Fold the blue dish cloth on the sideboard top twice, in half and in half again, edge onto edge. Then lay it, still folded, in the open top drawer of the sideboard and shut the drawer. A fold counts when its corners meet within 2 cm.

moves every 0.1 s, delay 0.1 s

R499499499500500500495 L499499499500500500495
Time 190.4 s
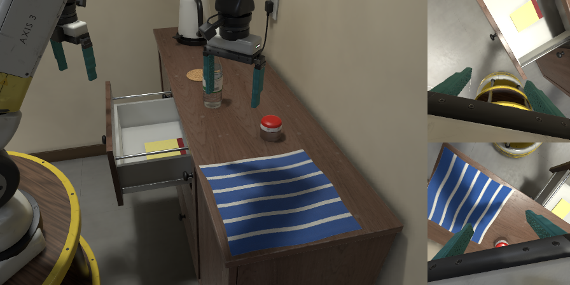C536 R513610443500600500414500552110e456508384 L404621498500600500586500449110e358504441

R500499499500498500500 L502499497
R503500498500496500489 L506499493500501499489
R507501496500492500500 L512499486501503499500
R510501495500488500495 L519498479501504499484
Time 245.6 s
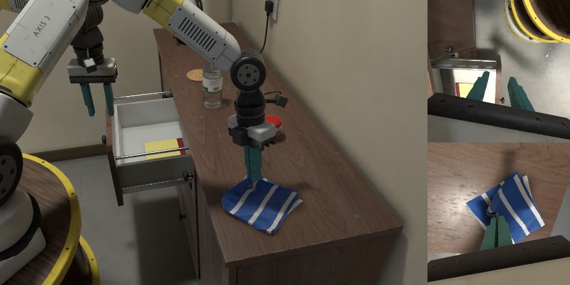C536 R528651418506599488557487419002e449537428 L430637466499600503400499494041e347561490

R506494487505515508500 L537499483502504499500e542503496
R505495487505516507500 L538500484502504499497e542503494
R504496486504516507500 L538501484501504499500e542504492
R503497486502516507500 L540501484501505499496e543505490
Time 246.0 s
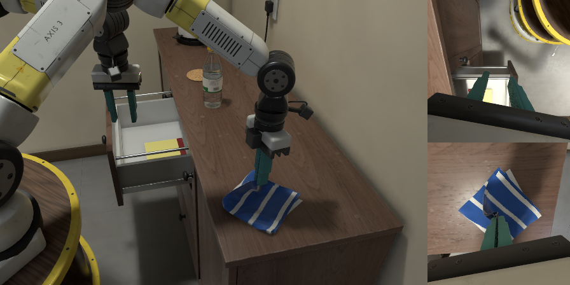C536 R531649412492600496536499407002e459538423 L447637459499600505400499500041e366562488

R502498486500517506500 L541502485502505500500e544506488
R501499485499518506500 L541502485503505499500e543507485
R501499485499517506500 L542503484502506499500e542507483
R501499485499517506500 L543503484502507499500e541507481
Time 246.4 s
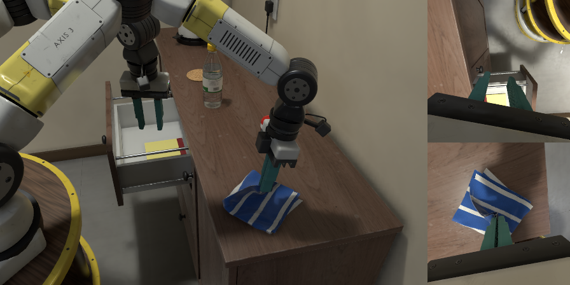C536 R532649406482598499510500401002e466542420 L466638452500600508400499509037e386565481

R501499487500517506500 L544503485503508499500e541508478
R500499488500516505500 L544504485503508499500e540509476
R499499489500516505500 L546506485504509498497e539510473
R499500490501515506500 L547506486504511498500e539511470
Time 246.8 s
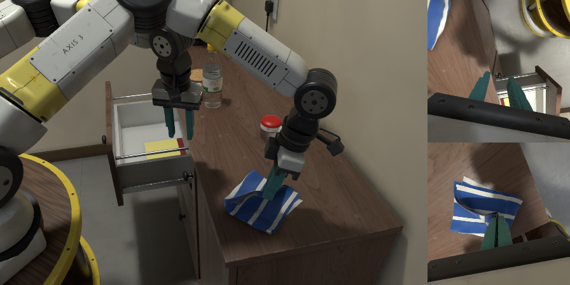C536 R532649401474597504485500401002e472545416 L487641446502599513402499521037e404568470

R499501492501514506500 L548507485504512498500e538512468
R499501493501512505500 L548508485504512497500e536512465
R499500495501509503500 L547509485504512497500e534513463
R499499497501507502500 L545509485504512497500e531514462
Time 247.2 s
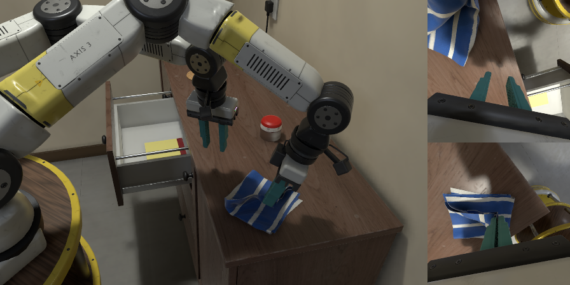C536 R533650398468594511467500406002e477548413 L509645439506598517408499539034e420573454

L539508486504511497500e526514464
R499499499 L532508488503510498500
L523506492502507498500
L514503495501504498500
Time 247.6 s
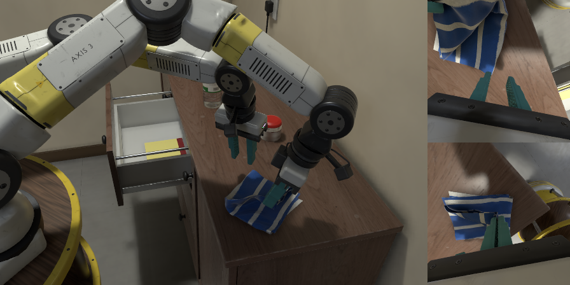C536 R533650397468594512464500407002e478548412 L523649434511597520414499551034e430578440

L505500498501502499500
hold
L499499500
L499499501500500499500
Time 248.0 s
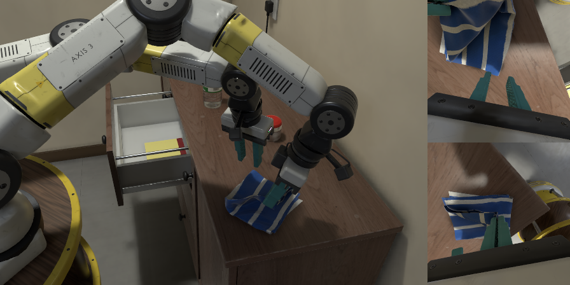C536 R533650397468594512464499407002e478548412 L525649433512597521415499553034e431578438

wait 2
L498499499
hold
R497498500
hold
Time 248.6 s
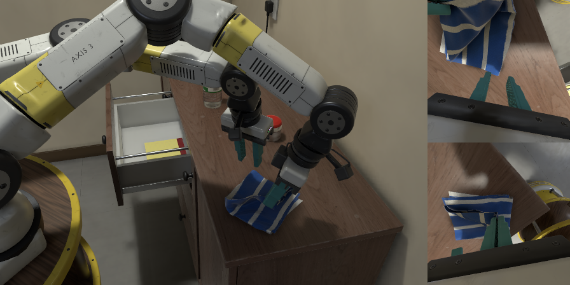C536 R533650397468594512464499407002e478548412 L525649433512597521415500553034e431578439

hold
R498499500
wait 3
L498504499500501500500
L498511498499502500500
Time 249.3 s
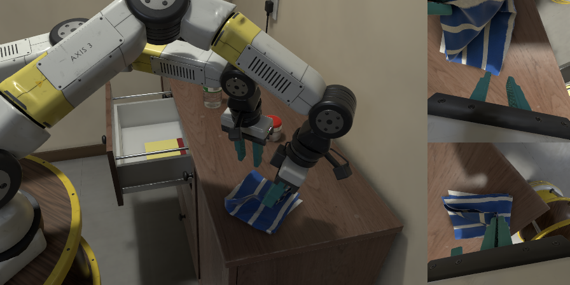C536 R532649397468594512464499407002e478548412 L525649433512597520415500553034e431579439

R499499500 L498518498499502500500
L498522498499503500500
L498522499e502517499
L499519500500501500500e502516498
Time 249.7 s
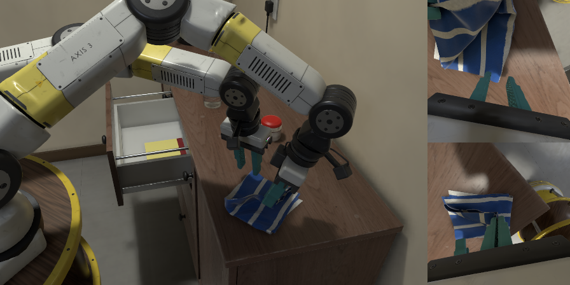C536 R532649398468594512464499407002e478548412 L525658432513597519417500556034e431584440

L499512501500501500500
L499506501
hold
hold
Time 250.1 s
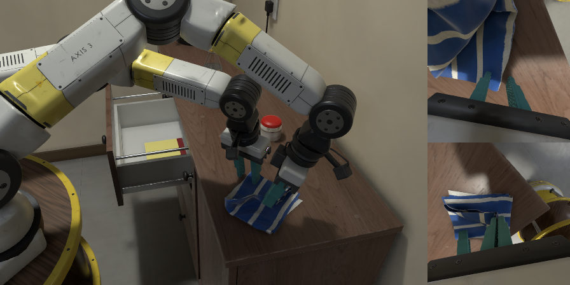C536 R532649397468594512464500407002e478548412 L525663433513597518418500557034e431586439

hold
L498501500
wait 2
L499501500500500500496
L500501499
L501501498500500500491
L501501498
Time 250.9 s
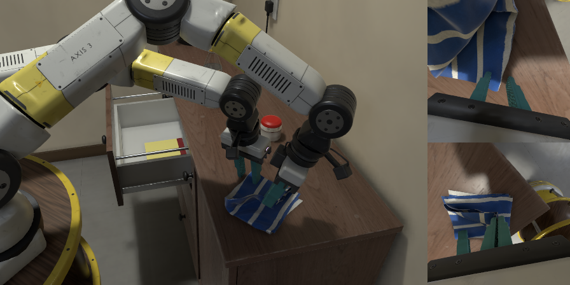C536 R532649398468594512464499407002e478548412 L526663433513598518418500557033e431586439

L501501498501500501485
L500501498
L500501497500500500493
L501502497
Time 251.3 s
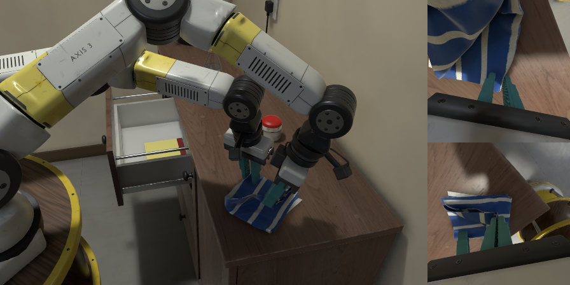C536 R532649397468594512464499407002e478548412 L527663432512597519418500557012e432586437

L501502497500500500494
L502502496500500500495
L501502497
L500502497
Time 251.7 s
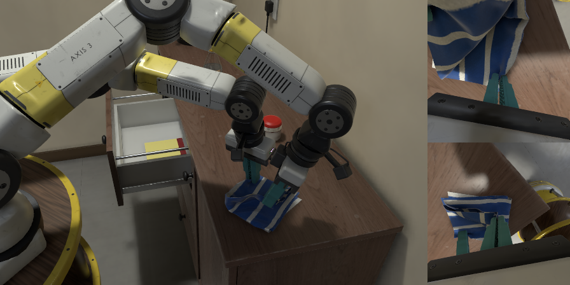C536 R532649397468594512464499407002e478548412 L528663431513597518418500557006e433587434

hold
L499501498500500500490
hold
hold
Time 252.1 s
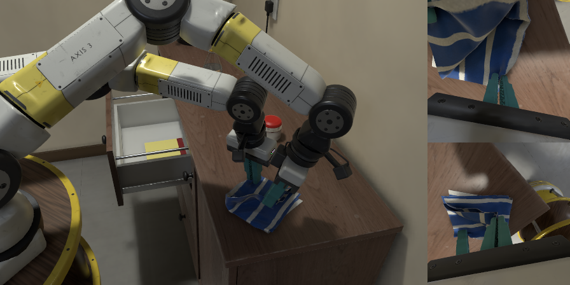C536 R532649398468594512464499407002e478548412 L529663431513597518418500557007e434587434

hold
hold
hold
hold
R500497499 L496498500500498500500
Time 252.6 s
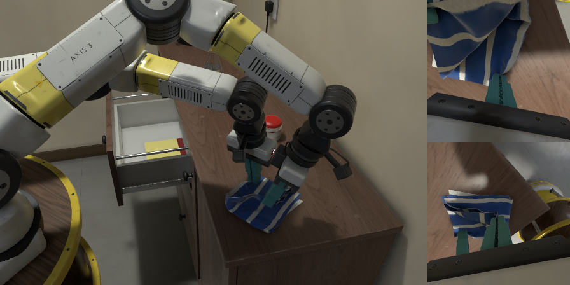C536 R532649397468594512464499407002e478548412 L529663431513597518418500557003e434587434

R501494498500501499500 L494493500499497501500
R503490496 L492484500499495501500
R504487495499501498500 L489477500498493501500
R506484494499501498500 L486473501497491501500
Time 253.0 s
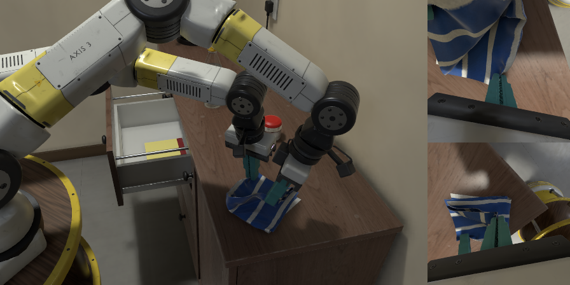C536 R534646396469594512463499407002e477546411 L526657431510598518414500551003e433583436

R506482494499501498500 L485470501496489502500
R506482492499502498500 L484470500496487502500
R504482492499502498500 L484472500496485502500e495490507
R504481492499502498500 L484474500495484502500
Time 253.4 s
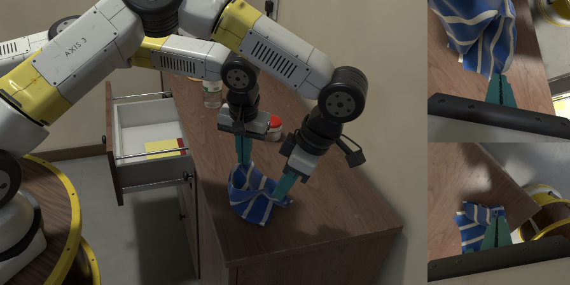C536 R537638393472595511461499408002e476542409 L520644431505599513406501533003e430576440

R504481493499502498500 L484475499495483502500
R503482493500502498500 L484475498494482501500
R503483493500502498500 L483477497494483501500
R503485493499502498500 L484479496494483500500
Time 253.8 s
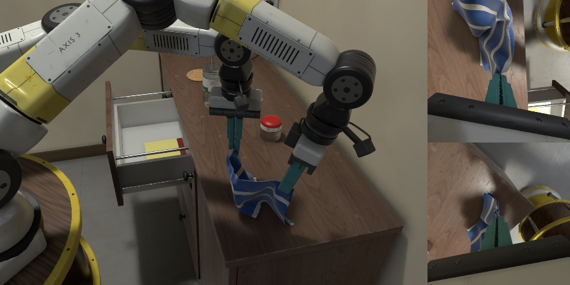C536 R539631390476596511458500409002e475538407 L513634431501600505400500507003e426570445

R504486493498502498500 L485482494494483500500e491495512
R504487492499502497500 L485484493494483500500e491497513
R504488492499502497500 L485486491494483499500e489496514
R504489493499502497500 L486486491495482499500e488494515
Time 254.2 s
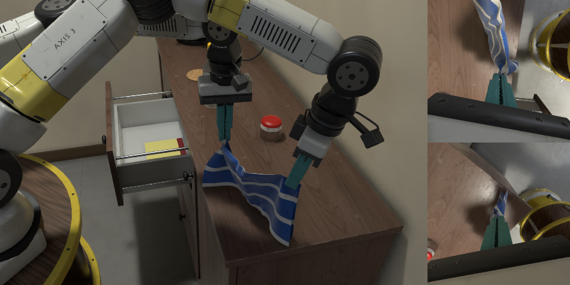C536 R542625387479597510455499410002e474536406 L507627428502600497402501481003e421567451

R504489493499502497500 L486486491494482499500e488494514
R504490493499502497500 L486487490494483498500e487495515
R504491493498501497500 L486488490495483498500e486496515
R503493494498501498500 L488491490495483498500
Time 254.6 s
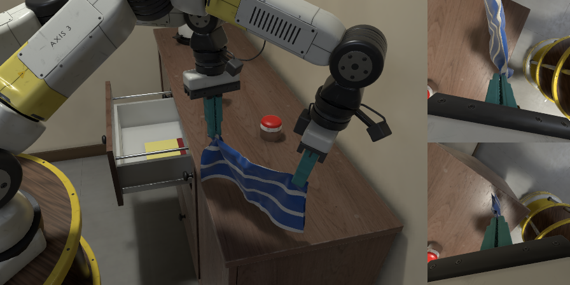C536 R544621384484598508453499412002e473534405 L502621423506599490411501455003e414564458

R503495494499502498500 L488495489495483498500
R503497494499502497500 L489497487496482497500
R502498495499502497500 L489498487496482496500
R502499496499502498500 L489499488496483497500
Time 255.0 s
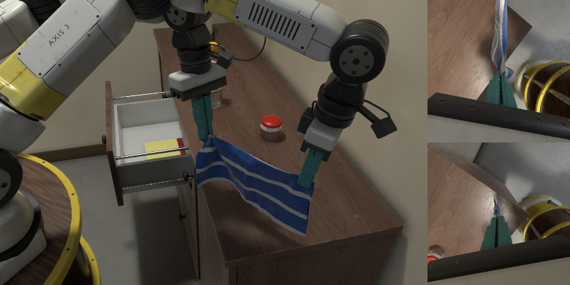C536 R546620382487599506451499413002e473534405 L497620418514598486426501433003e408561464

R502499496499502498500 L489498489496483497500e489498510
R502499496499502498500 L491499489497484497500e490499508
R502499496499501498500 L491499491497487497500
R501499497499501498500 L493499494498491498500
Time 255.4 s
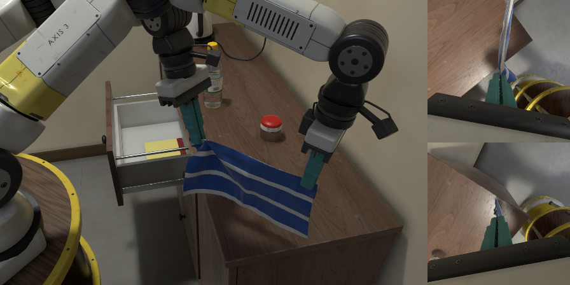C536 R547620380490599505449499414002e473534405 L494620413522596486444500417003e403559468

R500498498 L495499497499494499500
R500498498
L497500500
hold
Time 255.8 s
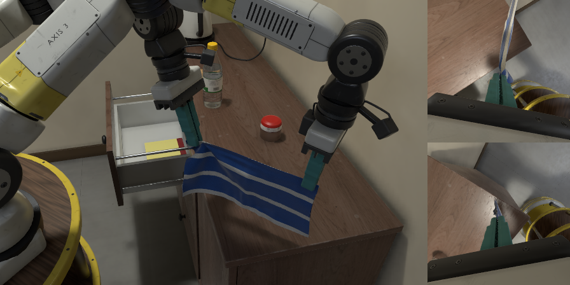C536 R547620380490599505448499414002e473534405 L493620412524596486449500414003e402558468

hold
hold
hold
hold
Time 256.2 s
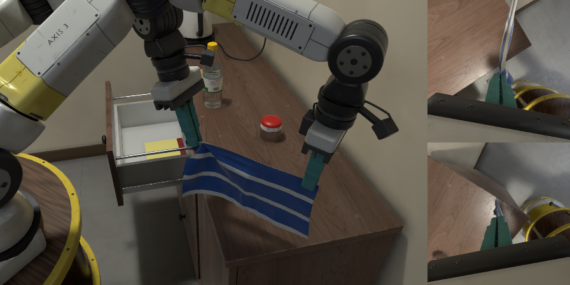C536 R547620380490599505448499414002e473534406 L493620412524596486449500414003e402558468

hold
hold
hold
hold
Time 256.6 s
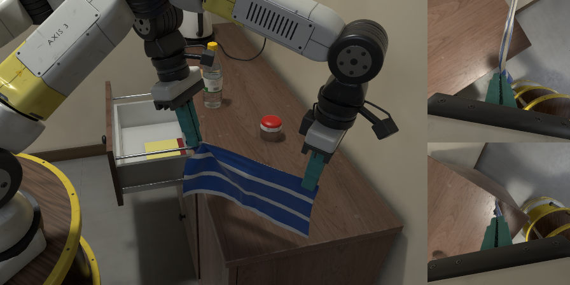C536 R547620380490599505448499414002e473534406 L493620412524596486449500414003e402558468

hold
hold
hold
hold
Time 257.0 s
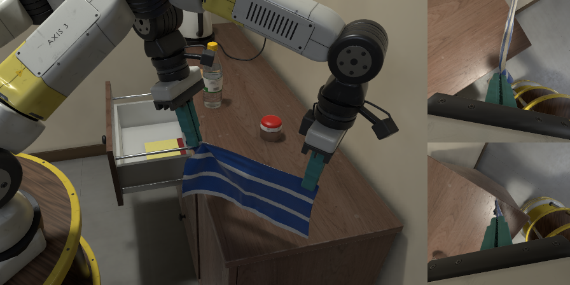C536 R547620380490599505448499414002e473534405 L493620412524596486449500414003e402558468

R500499499
R500501500 L499501501
R500504501 L500504502
R501508504 L502508505
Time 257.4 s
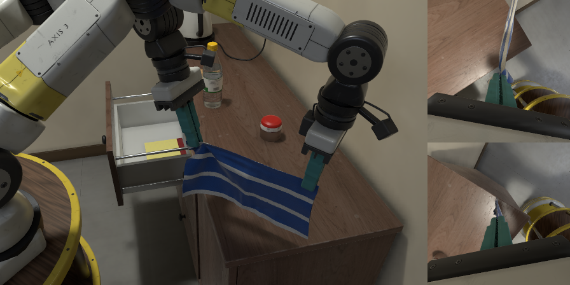C536 R547621380490599505448499414002e473534406 L493621412524596486449500414003e402558468

R503511508499500499500 L505511509501500501500
R507514514499500498500 L508514515
R510514520499500497500 L511516520501500501500e506516501
R512512525499500497500 L513516524501500501500e507518501
